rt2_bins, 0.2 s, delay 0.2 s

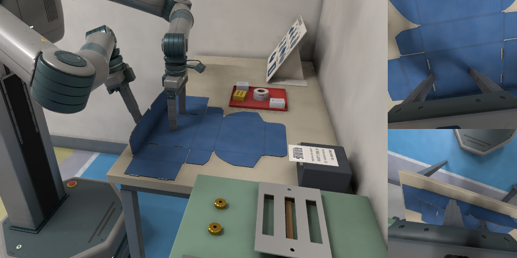R 444 -80 843, 34 0 -94, -15 99 -6, 0. L 543 32 795, 0 0 -100, 0 -100 0, 112. Base. Camera 806 -909 1313, -19 85 -50, 98 21 -1

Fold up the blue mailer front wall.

0 127 129 128 128 128 128 255 128 128 128 128 128 128 32 128 128 128
